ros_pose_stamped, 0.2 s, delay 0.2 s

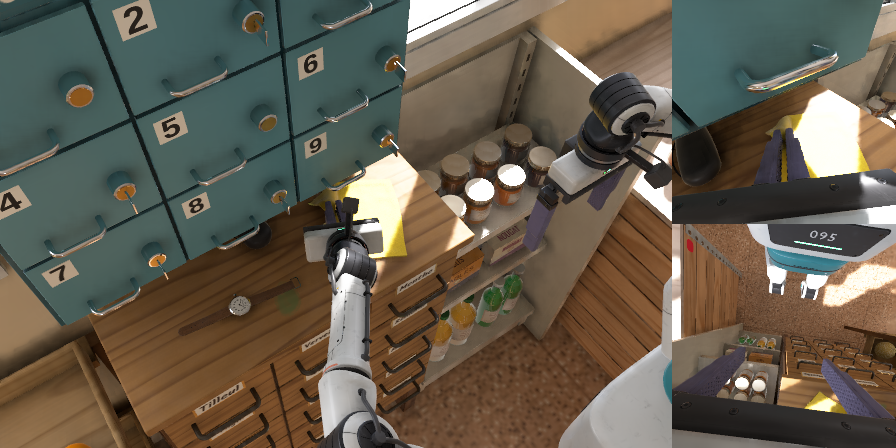R 371 -39 214, 0 0 -100, 0 100 0, 128. L 683 192 60, 76 -36 -54, -42 -91 0, 8. Camera 75 568 1074, 47 -29 -83, -55 -84 -1
right_pose: {position: {x: 0.3706, y: -0.0389, z: 0.2139}, orientation: {x: 0.000, y: 1.000, z: 0.001, w: 0.001}}
right_gripper: {position: 0.1280}
left_pose: {position: {x: 0.6829, y: 0.1917, z: 0.0598}, orientation: {x: 0.856, y: -0.188, z: 0.469, w: 0.106}}
left_gripper: {position: 0.0076}

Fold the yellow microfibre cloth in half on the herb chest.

right_pose: {position: {x: 0.3706, y: -0.0390, z: 0.2139}, orientation: {x: 0.000, y: 1.000, z: 0.001, w: 0.001}}
left_pose: {position: {x: 0.6740, y: 0.1774, z: 0.0748}, orientation: {x: 0.833, y: -0.205, z: 0.507, w: 0.085}}
left_gripper: {position: 0.0066}
